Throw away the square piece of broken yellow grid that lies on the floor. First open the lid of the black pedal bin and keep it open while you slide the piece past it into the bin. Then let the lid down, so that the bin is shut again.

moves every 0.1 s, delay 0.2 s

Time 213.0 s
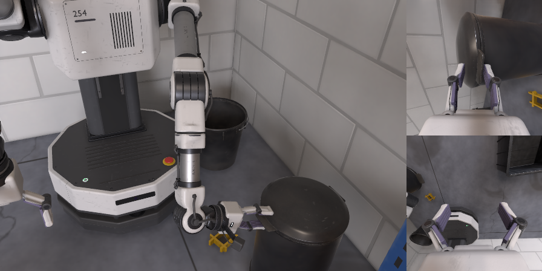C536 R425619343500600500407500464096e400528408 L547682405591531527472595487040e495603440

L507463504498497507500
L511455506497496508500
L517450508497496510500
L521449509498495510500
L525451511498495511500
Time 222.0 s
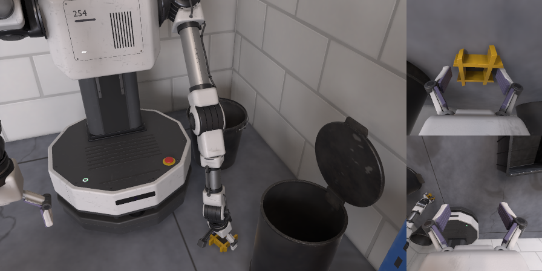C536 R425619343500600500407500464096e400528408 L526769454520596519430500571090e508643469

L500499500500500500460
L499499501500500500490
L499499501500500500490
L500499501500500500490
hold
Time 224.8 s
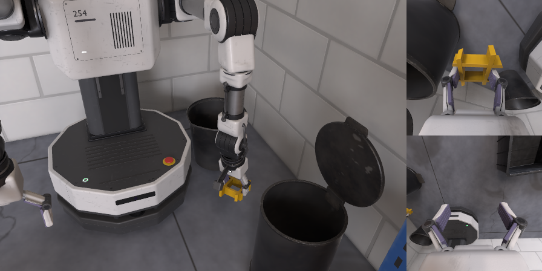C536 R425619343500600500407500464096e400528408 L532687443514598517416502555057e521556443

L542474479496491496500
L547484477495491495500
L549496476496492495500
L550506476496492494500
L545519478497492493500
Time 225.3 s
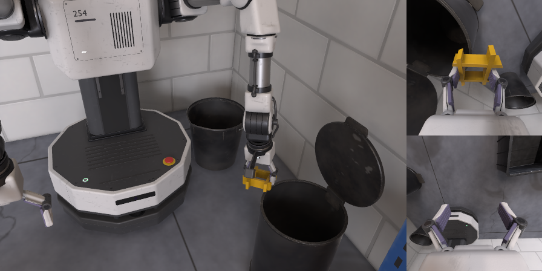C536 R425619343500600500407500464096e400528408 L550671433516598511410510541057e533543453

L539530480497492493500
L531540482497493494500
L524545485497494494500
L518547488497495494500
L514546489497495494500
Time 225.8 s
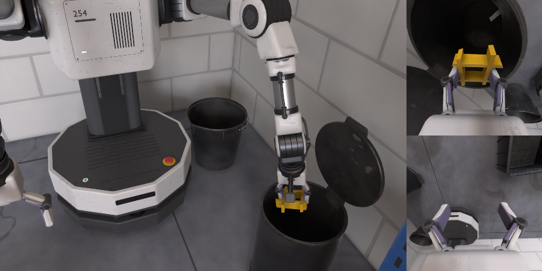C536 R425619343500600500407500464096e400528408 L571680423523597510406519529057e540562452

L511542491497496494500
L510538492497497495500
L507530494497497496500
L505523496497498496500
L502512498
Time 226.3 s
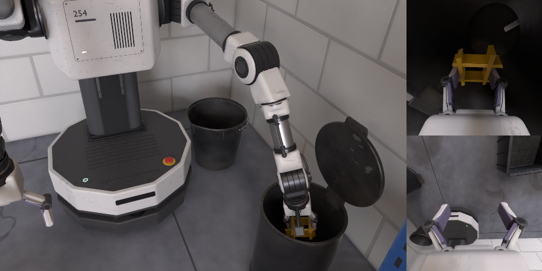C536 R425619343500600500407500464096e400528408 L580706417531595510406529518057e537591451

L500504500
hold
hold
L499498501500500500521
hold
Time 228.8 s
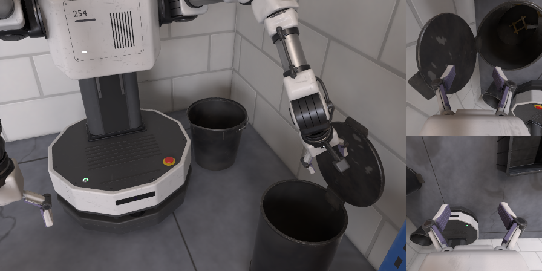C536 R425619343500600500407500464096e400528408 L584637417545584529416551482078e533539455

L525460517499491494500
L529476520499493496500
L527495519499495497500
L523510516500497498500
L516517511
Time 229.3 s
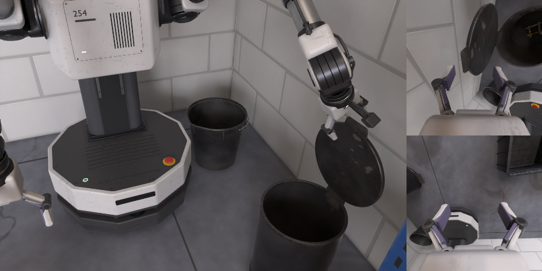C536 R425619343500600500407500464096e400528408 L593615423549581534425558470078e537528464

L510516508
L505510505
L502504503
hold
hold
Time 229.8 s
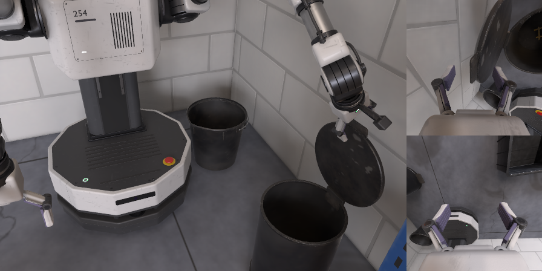C536 R425619343500600500407500464096e400528408 L602621429549580536427560467078e543532467

hold
hold
hold
L498498501
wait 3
L499499501500500500462
hold
hold
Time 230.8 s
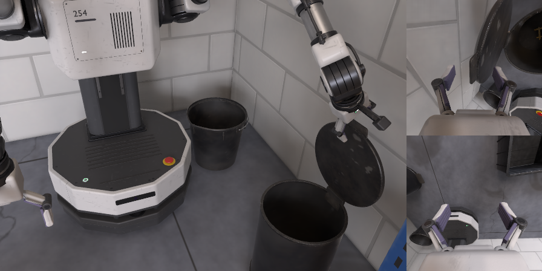C536 R425619343500600500407500464096e400528408 L602622430549580535427560467078e543532467

hold
hold
hold
L495500498500500499500
L486501495500501497500
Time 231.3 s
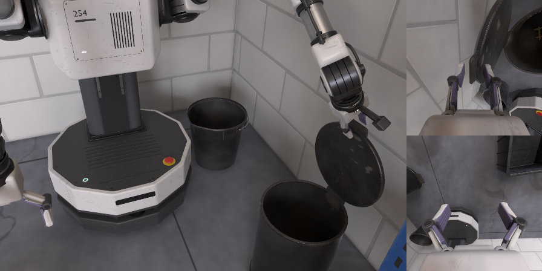C536 R425619343500600500407500464096e400528408 L602622430549580536427560467040e543532467

L475502490500501494500
L467504486500502492500
L460510483501502491500
L455516482501503490500
L454521481501503490500
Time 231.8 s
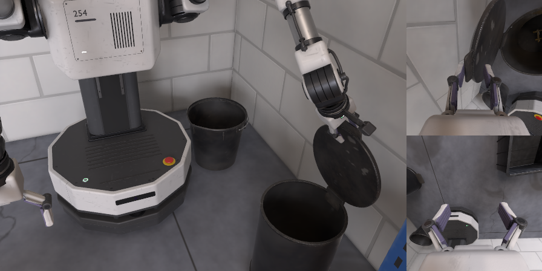C536 R425619343500600500407500464096e400528408 L593623426555576535431565468040e536531461

L455525482502503490500
L458529483502503490500
L460534484501503490500
L463538485501504490500
L467540486502504490500
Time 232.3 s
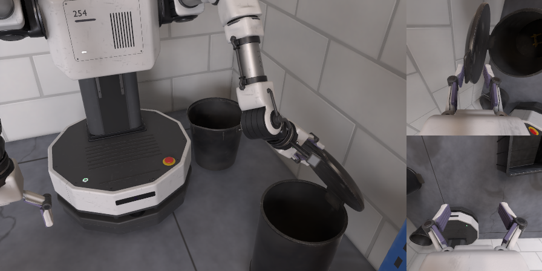C536 R425619343500600500407500464096e400528408 L570635415571562534444578474040e514541445

L470543488502504490500
L474546490502504490500
L479546492502504490500
L484542494501504491500
L489535497501504493500
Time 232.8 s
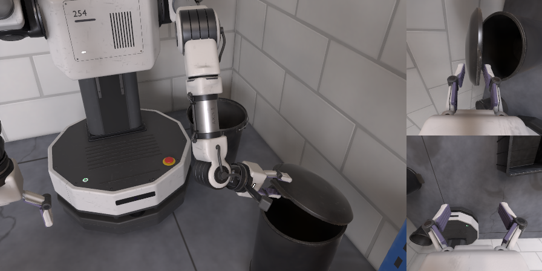C536 R425619343500600500407500464096e400528408 L553657408583546531458589481040e499568436

L493528498501503495500
L497520499501502496500
L499515500501502497500
L500510500500502498500
L500507500500501498500
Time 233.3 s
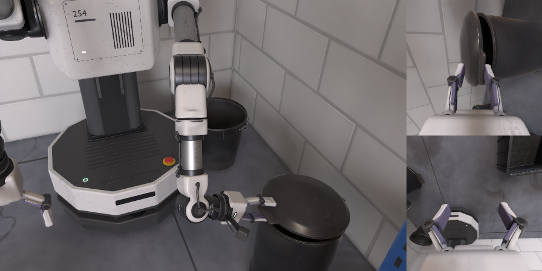C536 R425619343500600500407500464096e400528408 L547675405589535528468594485040e496593437

L500505500
L500503501
L500501501
L500501501500501499500
L500502501
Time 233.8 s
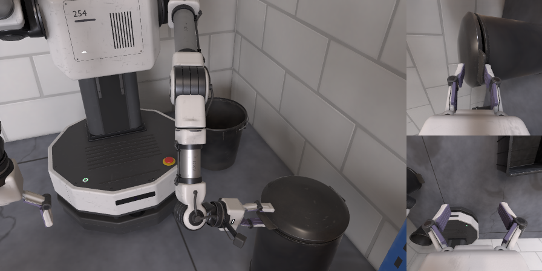C536 R425619343500600500407500464096e400528408 L547679405591532527471595486040e495599439

L500502501
L500502501
L500501501
L500501501500500499500
L500501501
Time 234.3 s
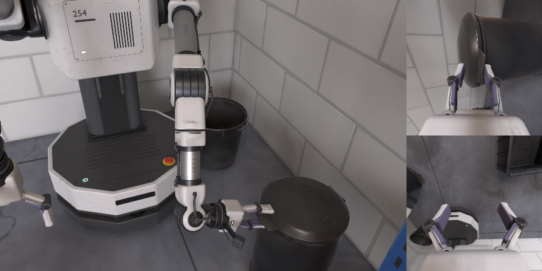C536 R425619343500600500407500464096e400528408 L547681405591531527471595487040e495602440

L500502501
L500502501
hold
L500500500
hold
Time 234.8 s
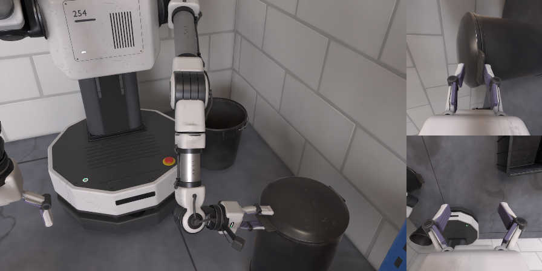C536 R425619343500600500407500464096e400528408 L547682405591530527472595487040e495604440

hold
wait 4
L500499502
hold
hold
hold
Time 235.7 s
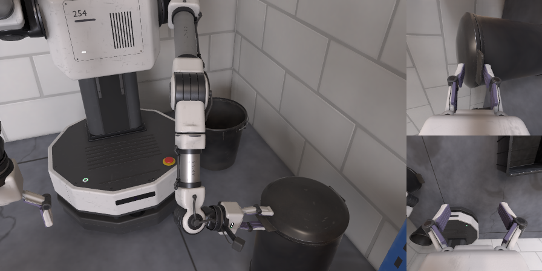C536 R425619343500600500407500464096e400528408 L547683405591530527472595487040e495605441

L491496498500500500540
L481492495500500500540
L471484491500497501540
L467477489500494502529
L469472490501491503500
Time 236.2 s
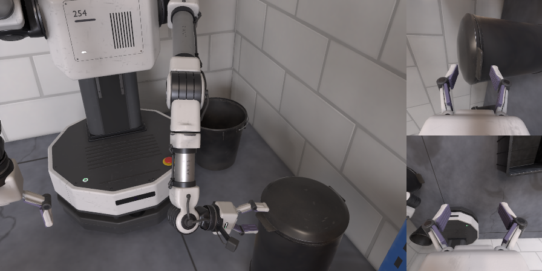C536 R425619343500600500407500464096e400528408 L543681404592530526472595487067e493604440

L473472491501491503500
L481478494501493503500
L488485497500495502500
L494492500
hold
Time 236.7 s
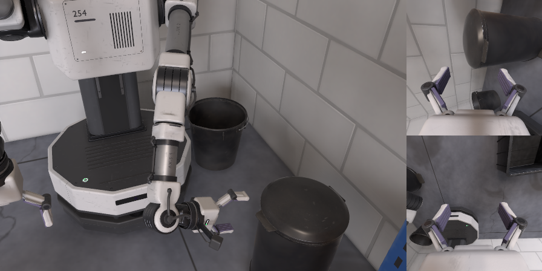C536 R425619343500600500407500464096e400528408 L528669398586534538469594484096e485600439

hold
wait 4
L501499502
hold
hold
hold
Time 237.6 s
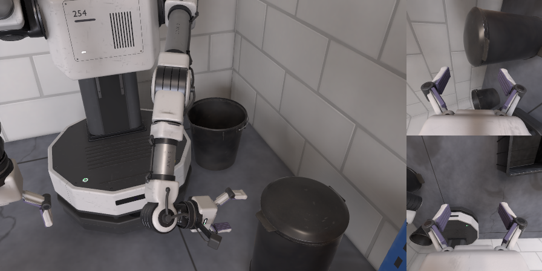C536 R425619343500600500407500464096e400528408 L527667398585535540469594483096e484600439

hold
hold
hold
hold
hold
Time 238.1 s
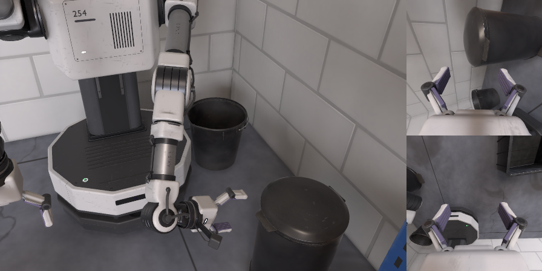C536 R425619343500600500407500464096e400528408 L527667398585535540469594483096e485600439

hold
hold
hold
hold
hold
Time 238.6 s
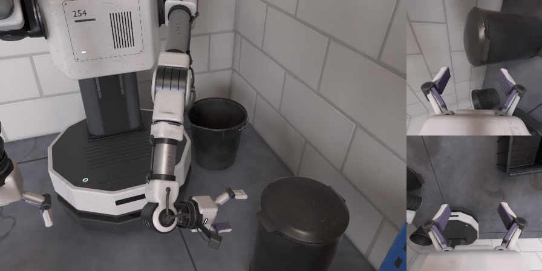C536 R425619343500600500407500464096e400528408 L527667398585535540469594483096e485600439

done
